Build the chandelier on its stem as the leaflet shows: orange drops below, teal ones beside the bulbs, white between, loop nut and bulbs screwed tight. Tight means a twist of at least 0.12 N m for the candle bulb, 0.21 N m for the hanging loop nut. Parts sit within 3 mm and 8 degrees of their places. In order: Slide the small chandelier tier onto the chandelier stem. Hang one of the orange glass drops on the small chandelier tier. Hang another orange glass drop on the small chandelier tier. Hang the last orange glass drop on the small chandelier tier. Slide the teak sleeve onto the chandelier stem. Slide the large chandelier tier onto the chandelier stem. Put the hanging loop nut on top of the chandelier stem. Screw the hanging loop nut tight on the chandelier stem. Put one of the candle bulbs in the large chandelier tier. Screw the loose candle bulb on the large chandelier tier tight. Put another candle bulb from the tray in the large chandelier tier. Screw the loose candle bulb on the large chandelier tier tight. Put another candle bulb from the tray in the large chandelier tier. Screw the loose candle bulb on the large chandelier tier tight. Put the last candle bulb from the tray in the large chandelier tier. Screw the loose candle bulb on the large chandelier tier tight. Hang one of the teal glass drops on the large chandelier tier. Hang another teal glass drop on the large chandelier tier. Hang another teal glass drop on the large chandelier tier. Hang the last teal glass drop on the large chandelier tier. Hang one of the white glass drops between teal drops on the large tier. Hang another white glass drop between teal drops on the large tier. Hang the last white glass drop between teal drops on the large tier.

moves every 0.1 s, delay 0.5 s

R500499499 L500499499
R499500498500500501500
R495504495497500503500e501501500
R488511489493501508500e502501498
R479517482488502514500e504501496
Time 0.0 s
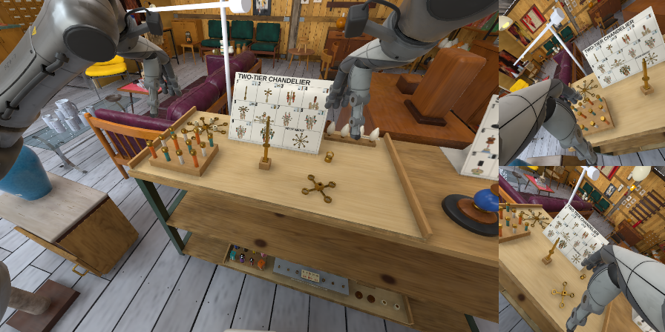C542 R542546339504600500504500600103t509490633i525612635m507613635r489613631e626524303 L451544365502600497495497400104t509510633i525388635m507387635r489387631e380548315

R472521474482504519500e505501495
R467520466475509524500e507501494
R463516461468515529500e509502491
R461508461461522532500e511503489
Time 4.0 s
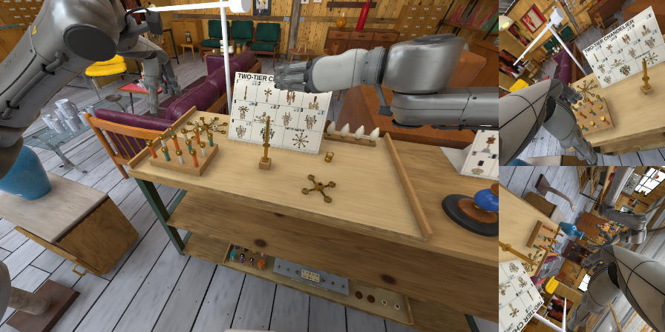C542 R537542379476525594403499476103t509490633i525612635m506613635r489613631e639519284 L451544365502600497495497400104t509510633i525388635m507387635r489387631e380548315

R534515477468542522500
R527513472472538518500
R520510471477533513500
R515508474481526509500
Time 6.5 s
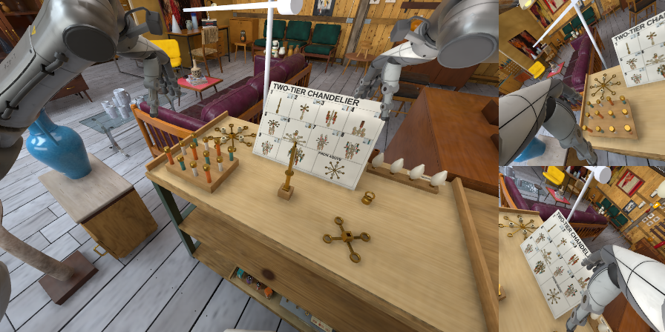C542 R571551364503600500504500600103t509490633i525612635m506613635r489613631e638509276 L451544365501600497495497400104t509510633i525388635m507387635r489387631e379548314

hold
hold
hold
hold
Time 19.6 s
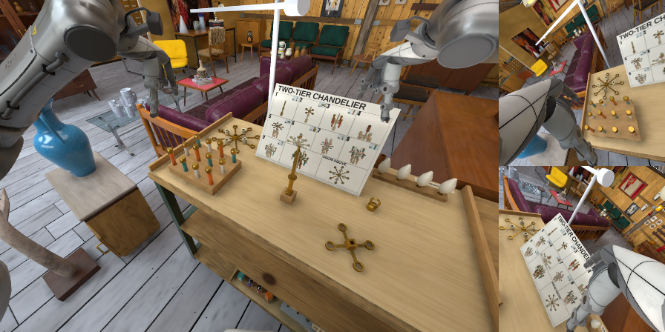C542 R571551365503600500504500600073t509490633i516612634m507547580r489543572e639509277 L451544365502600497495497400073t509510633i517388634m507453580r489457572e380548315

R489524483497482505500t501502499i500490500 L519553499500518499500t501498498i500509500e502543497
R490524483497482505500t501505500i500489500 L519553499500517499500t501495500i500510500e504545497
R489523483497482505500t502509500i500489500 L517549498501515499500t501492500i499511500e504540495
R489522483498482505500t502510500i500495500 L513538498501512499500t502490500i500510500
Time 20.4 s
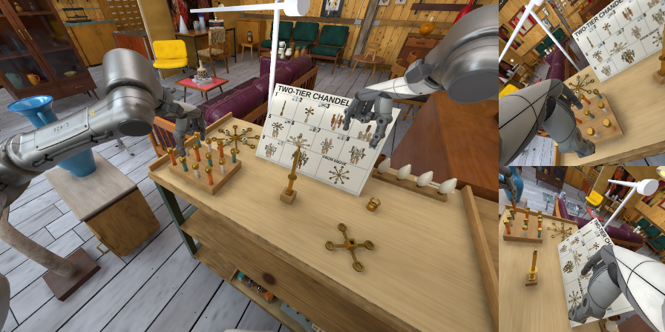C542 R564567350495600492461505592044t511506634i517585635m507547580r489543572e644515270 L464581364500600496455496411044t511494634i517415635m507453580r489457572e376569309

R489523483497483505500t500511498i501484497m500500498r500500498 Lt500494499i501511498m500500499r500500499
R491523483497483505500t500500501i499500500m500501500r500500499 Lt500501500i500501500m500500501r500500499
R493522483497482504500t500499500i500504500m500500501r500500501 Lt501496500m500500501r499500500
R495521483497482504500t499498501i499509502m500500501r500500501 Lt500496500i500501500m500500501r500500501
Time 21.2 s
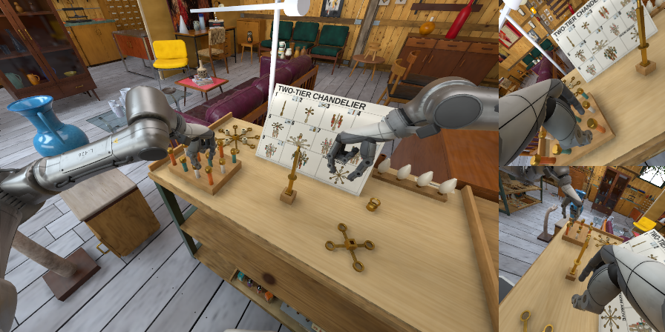C542 R558587334489597480419503559020t514524634i517572635m507547580r489543570e646523274 L468591363500600497446497416022t514479634i517426635m507453580r489457571e377574308

R514526472495482501500 Lm500500501
R517525472495482500500 L500499499
R518523473495484500500
R515518478496488500500
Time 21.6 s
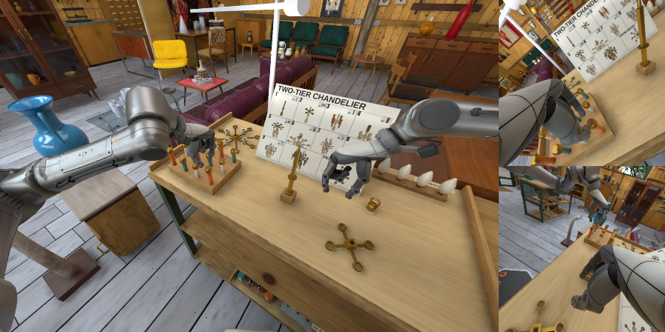C542 R559595327490596474408501538023t514523634i517578636m507547580r489543571e645527277 L468591363500600497446497416009t516469632i518433633m507453579r489456570e377574308

R511512485498491500500
R505506492499495499500
hold
hold
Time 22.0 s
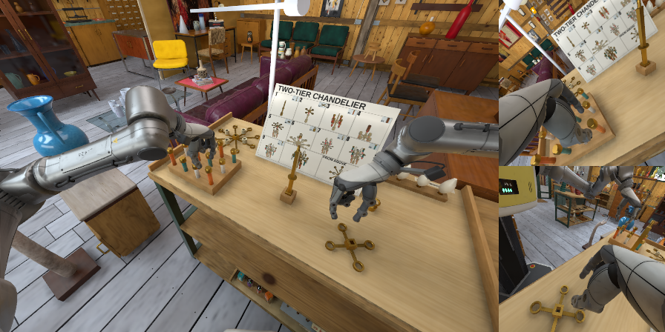C542 R566606315495594465401500513023t514523634i517578636m507547580r489543571e646532277 L468591363500600497446497416021t514476634i516424635m507453580r490457571e377574308

R500499499
hold
hold
hold
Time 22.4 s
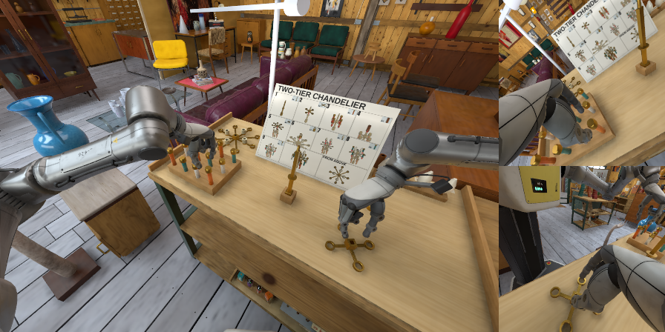C542 R571612308500592462400499499023t514523634i517578636m507547580r489543571e647535277 L468591363500600497446497416021t514476634i516424635m507453580r490457571e377574308

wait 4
L499498499
hold
hold
hold
R500513500
R501526500500499500500t501503500i500496500
R502528499t501507500i499493500e497512510 L500500499
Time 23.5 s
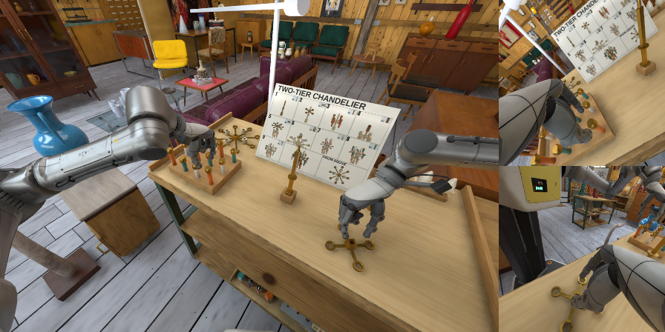C542 R572612308500592461400500499023t514523634i517578636m507547580r489543571e647535277 L468591363500600497446497416021t514476634i516424635m507453580r490457571e377574308

R501521499t502510500i500490500
R500511499t502511500i501489500
Rt502511500
Rt500501499i500496499
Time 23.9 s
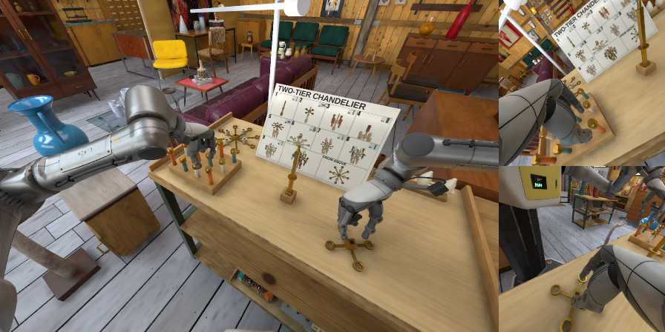C542 R572616309501592461400500499023t514523634i517578636m507547580r489543571e647536278 L468591363500600497446497416021t514476634i516424635m507453580r490457571e377574308

Rt500507497i501490496m500500499r500500499
Rt501515495i502482494m500500497r500500497
Rt501515495i502485495m500500496r500500497
Rt501510497i502491497r500500497
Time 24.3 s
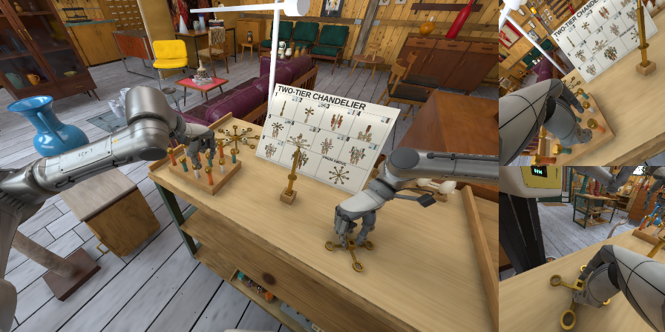C542 R572624308501592461400500498008t516533635i517568637m507547580r489543571e646541280 L468591363500600497446497416021t514476634i516424635m507453580r490457571e377574308

Rt501510497m500500497r500500497
Rt501510497m500500497r500500497
Rt501510498m500500497r500500497
Rt501510498m500500497r500501497
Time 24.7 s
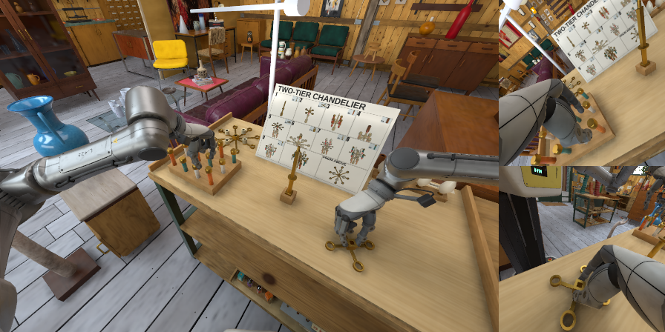C542 R572624308501592461400500498007t516533634i517566636m507547578r489543569e646541280 L468591363500600497446497416021t514476634i516424635m507453580r490457571e377574308

hold
Rt501510497m500500497r500501497
hold
Rt501509497m500500497r500501498
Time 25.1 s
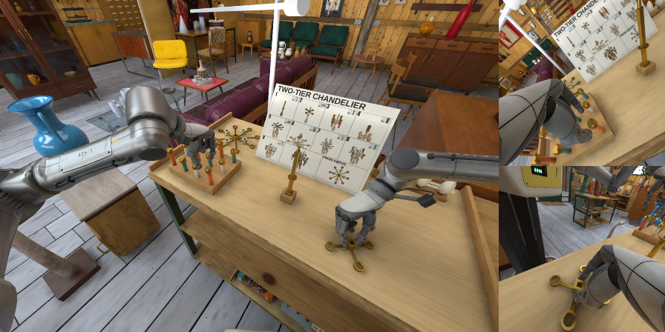C542 R572624308501592461400500498008t516533634i517566636m507547574r489543566e646541280 L468591363500600497446497416021t514476634i516424635m507453580r490457571e377574308

hold
Rt501509498m500501498r500502499
hold
hold
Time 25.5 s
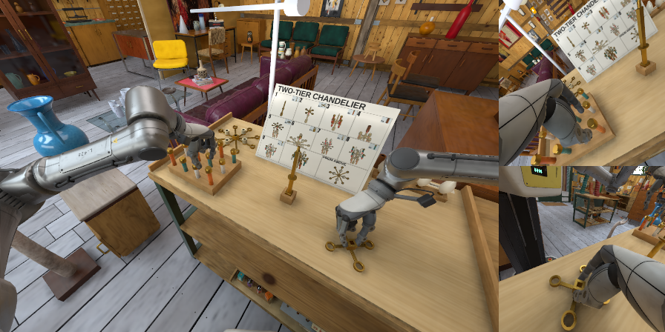C542 R572624308501592461400500498008t516533634i517566636m507547571r489545562e646541280 L468591363500600497446497416021t514476634i516424635m507453580r490457571e377574308

hold
hold
R499498500
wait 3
R500482500500502500500
R499463501500505500500
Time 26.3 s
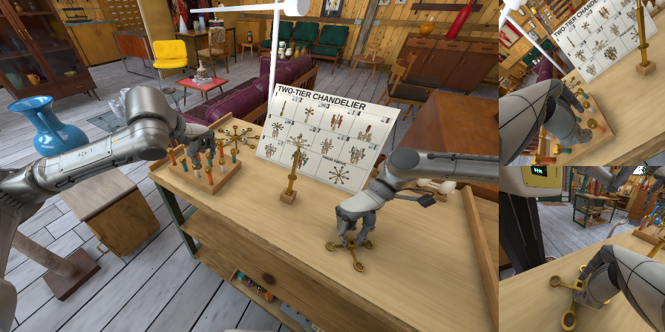C542 R572624308501592461400500498008t516533634i517566635m507548568r489547560e646541280 L468591363500600497446497416021t514476634i516424635m507453580r490457571e377574308

R495450504500507500500t502511497i501490497
R491445507500508500500t502513496i501488496
R488446514500510500500t502515496i501486496e497477496
R485450518499510500500t502517495i502484495
R480454522499510501500t502518495i503481494
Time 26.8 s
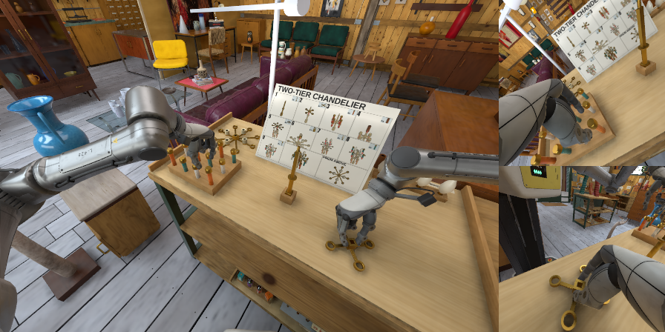C542 R572619309500592461400500500008t516532634i517566635m507548568r489547560e647537277 L468591363500600497446497416021t514476634i516424635m507453580r490457571e376574307

R476458525500510501500t503520494i504479493
R474462528500510500500t503520493
R472463530500509500500t502520493i503480492
R471465531500509500500t503520493e482489527
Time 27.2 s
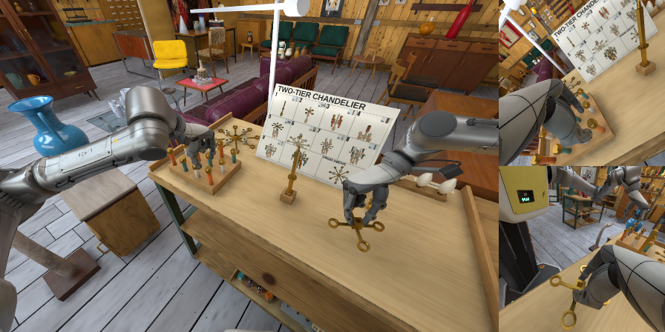C542 R568599313496592462401500512008t516533634i517566635m507548568r489547560e647530274 L468591363500600497446497416021t514476634i516424635m507453580r490457571e377574308

R471466532500509500500e481487526
R472466533501509501500e480488525
R472467533501510501500t503520494
R472476531501511500500
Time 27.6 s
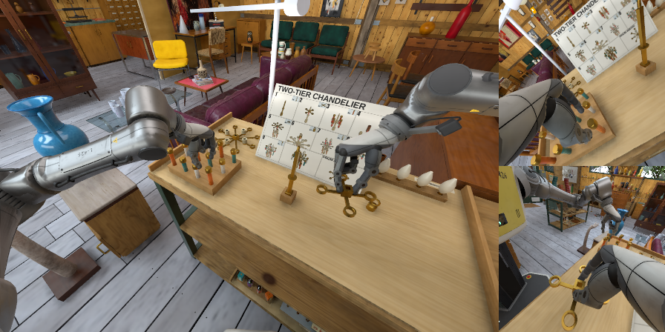C542 R556579325489592463404500528007t516534634i518566636m507548568r489547560e642523282 L468591363500600497446497416021t514476634i516424635m507453580r490457571e377574308

R473488528501512500500t503520494
R482505517501510500500t503520494
R493517506501507500500t503520493
R500514499t503520493
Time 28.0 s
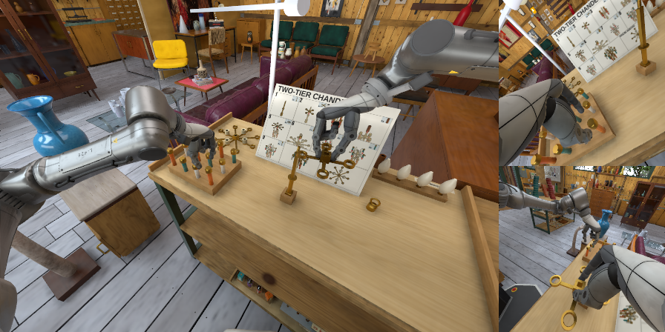C542 R545566338485592464408500539007t516533634i517566636m507548568r489547560e635519290 L468591363500600497446497416021t514476634i516424635m507453580r490457571e377574308

R501505498t503521493
Rt502520494
Rt502520494
Rt502520494
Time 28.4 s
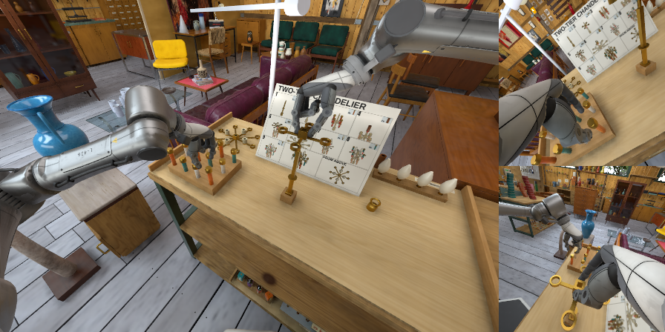C542 R533561350480592467415501553007t516533634i517565636m507548568r489547560e628516298 L468591363500600497446497416021t514476634i516424635m507453580r490457571e377574308

Rt502521493
Rt502521493
Rt502521493
Rt502521493
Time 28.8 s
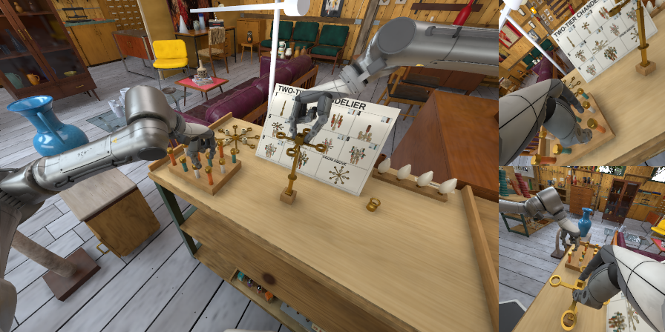C542 R532565350479592468417500555007t516533634i517566636m507548568r489547560e629517298 L468591363500600497446497416021t514476634i516424635m507453580r490457571e377574308

Rt502521493
Rt502521493
Rt502521493
Rt502521493
R501500497501501499500t502521493
R501502496502502498500t502521493e500496498
R500503496t502521493e499496499
R499503498t502521493
R499504499t502521493
R499505499t502521493
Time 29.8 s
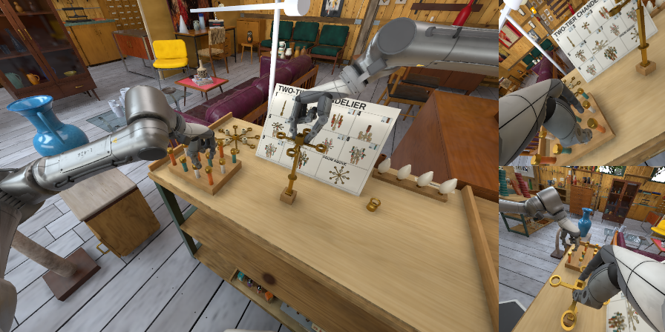C542 R532565350479592468417500555007t516533634i517565635m507548568r489547560e629517298 L468591363500600497446497416021t514476634i516424635m507453580r490457571e377574308

R500505498t502521493
R501504498t502521493
R501504498t502521493
R500504499t502521493
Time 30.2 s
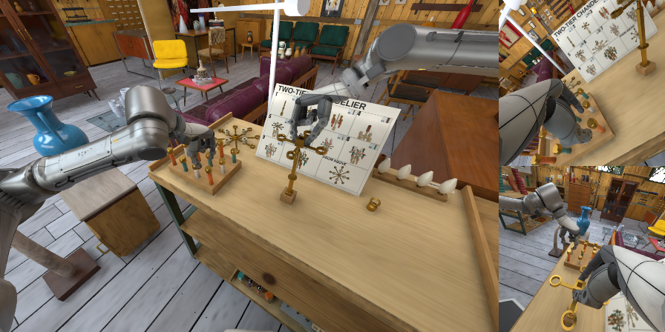C542 R532567349480593470418500557007t516533634i517565635m507548568r489547560e629516297 L468591363500600497446497416021t514476634i516424635m507453580r490457571e377574308

R499504499t502521493
R499504499t502521493
R500504498t502521493
R501504498t502521493
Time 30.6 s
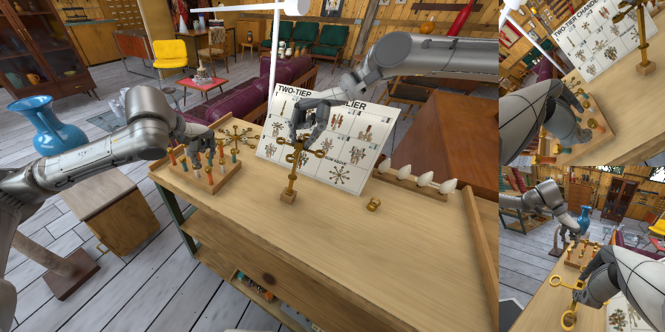C542 R532569349480593470417501556007t516533634i517565635m507548568r489547560e629517297 L468591363500600497446497416021t514476634i516424635m507453580r490457571e377574308

R501504498t502521493
R500503499t502521493
R500501499t502521493
Rt502521493
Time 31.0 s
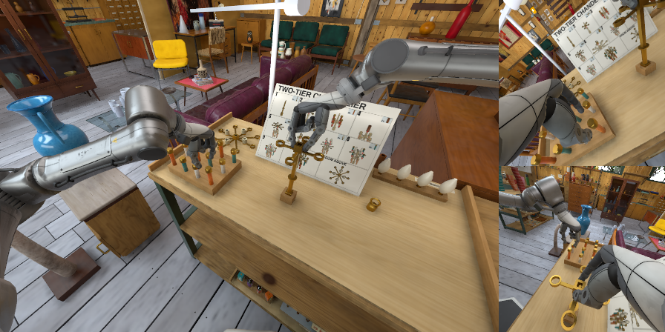C542 R532572349480593470417501556007t516533634i517565635m507548568r489547560e630518297 L468591363500600497446497416021t514476634i516424635m507453580r490457571e377574308

Rt502521493
Rt502521493
R500501499t502521493
R500514498t502521493
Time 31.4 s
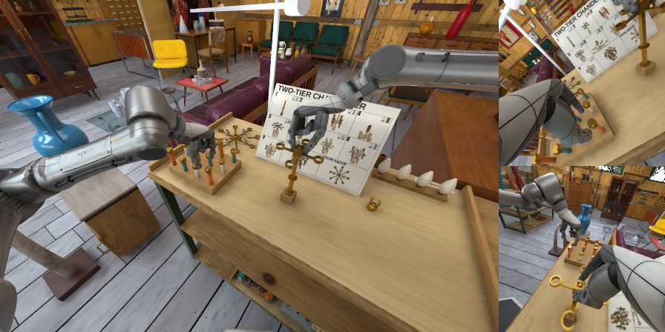C542 R532574349480593470417501556007t516533634i517565635m507548568r489547560e630519298 L468591363500600497446497416021t514476634i516424635m507453580r490457571e377574308

R500529497t502521493e500511505
R500536498t502521493e500514506
R501537498t502521493e499515507
R501533498t502521493
R500527498t501516495i502485495
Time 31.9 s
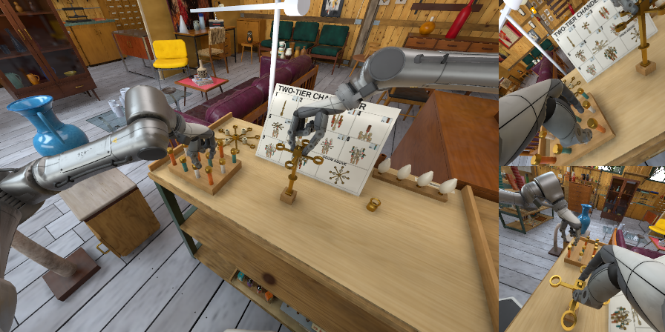C542 R532575349480593470417501556007t516533634i517565635m507548568r489547560e630519298 L468591363500600497446497416021t514476634i516424635m507453580r490457571e377574308

R500516498t501505499i501495499
R500506499t500499500i500499500
Ri500500499
Rt500499500i500500499
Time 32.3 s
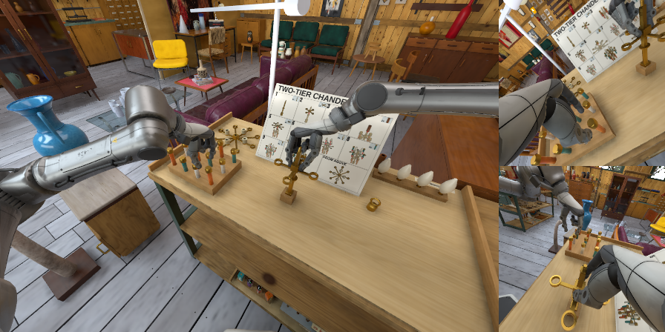C542 R533590349480593469417501556007t516533634i517566636m507548568r489547560e630524300 L468591363500600497446497416021t514476634i516424635m507453580r490457571e377574308

Rt500499500i500501500
Rt500497500i500502500 L500499499
Rt499494500i500507500m500499503r500499503
Rt499492500i500511500m500500505r500497506
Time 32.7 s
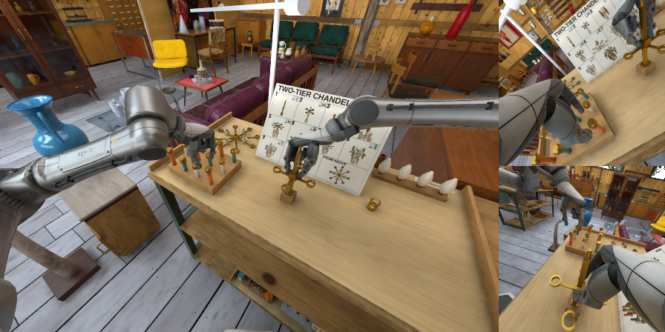C542 R532597349480593470417500556010t515531634i516567636m507548568r489547560e630528301 L468591363500600497446497416021t514476634i516424635m507453580r490457571e377574308

Rt499495500i500509500m500497506r500497507
Ri500503500m500499508r500498507
L500501499
Rm499501505r500500503 L500510500
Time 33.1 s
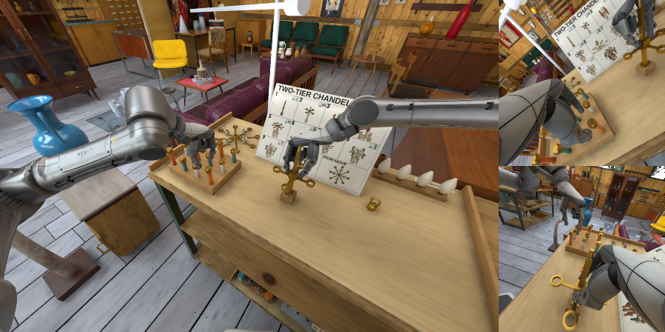C542 R532596349480593470417501556013t515530634i516570636m507548568r489547560e630528301 L468591363500600497446497416021t514476634i516424635m507453580r490457571e377574308

L501519501t501497500
Rr500500501 L502521501t501493500i500504500
L502517500t502491500i500507500
L501509499t502490500i500510500
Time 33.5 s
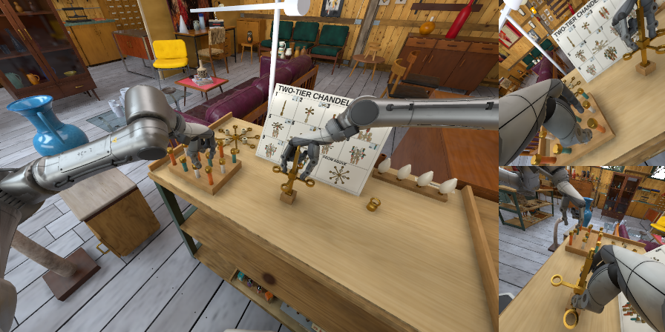C542 R533596349480593470417501556023t514523634i516579636m507546578r489543570e630528301 L468591363500600497446497416021t514476634i516424635m507453580r490457571e377574308

Lt502491500i501511500
L500499499t500501500i500505500
Lt500496498i500504498m500500499r499500499
Lt501489496i501508497m500500497r499500497
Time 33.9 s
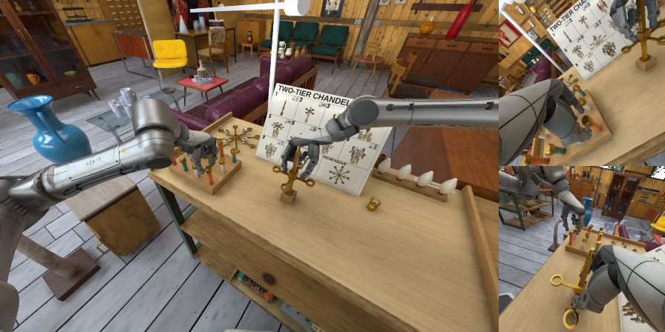C542 R533596349480593470417501557023t514523634i517578636m506547580r489543571e630528301 L469599364500600497446497416013t515470634i517427635m507453580r490457571e377579306

Lt502484495i502510496m500500496r500500497
R500496499i500499500 L500496499t501486496r500500497
R501482499500501500500 L500482499t501486496i502513496m500500497r500500497
R501466499 L501467499t501486496m500500497r500500497
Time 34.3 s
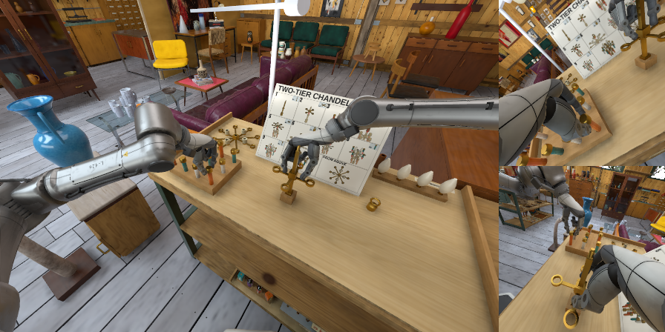C542 R533596349480593470417501556023t514523634i517578636m506547580r489543571e630528301 L469600364500600497446497416009t515468635i516432636m507453580r490457571e377580306

R500453498501502500500e499478493 L508457498t501486496m500500497r500499497
R499447497501503499500e498474491 L517456498t501486496m500500497r500499497
R500444498501504499500e499476490 L531462498t501487496m500500497r500499497
R501443499501504500500e499478490 L543471498t501487496m500500497r500499497
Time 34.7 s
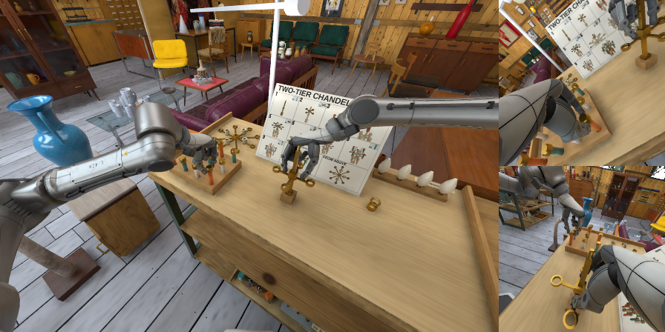C542 R533594349480593470418501557023t514523634i517578636m506547580r489543571e630527300 L469597364500600497446497416007t516465634i517432635m507453576r489457567e377578307

R505443501501504500500e498479490 L548476497t501487496m500500497
R509446502501504499500e498482491 L549477496t501487496m500499497r500499498
R520453507501505499500e501488490 L549476496t501487496r500498499
R532463513501505499500e504494490 L548477497t501487496
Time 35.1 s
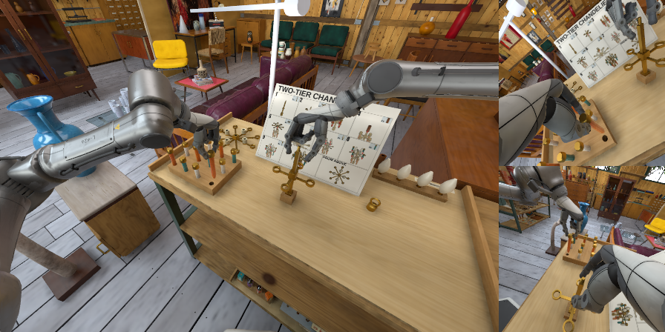C542 R532575349479594472420500560023t514523634i517578636m506547580r489543571e631519297 L474582364500600497446497416006t516465634i517432635m507453572r489456563e381570313

R542478517501505499500e506501492 L548477498t501487496
R547491520501505499500e507505494 L548479498t501487496
R550502521501504499500e507508496 L545490497t501487496
R551506521501504499500e505508499 L538502496t501487496
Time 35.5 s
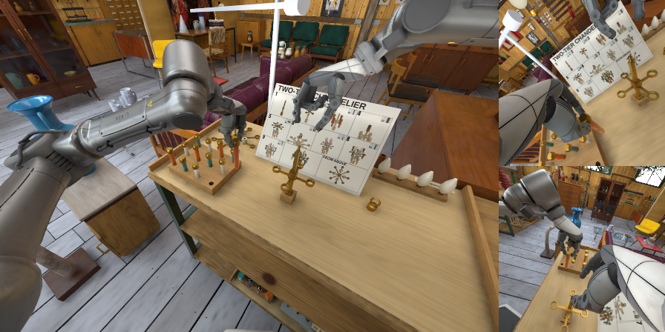C542 R537550351478594475425500566023t514523634i517578636m506547580r489543571e631508290 L497570363499600496446497416007t516465634i517432635m507452568r489454560e403561329

R549507520501504498500 L523512497t501487496
R547507519501504498500 L508517498t501487496
R547507519501504498500 L499512498t501487496
R547507519501504498500 L498504499500501499500t500487496
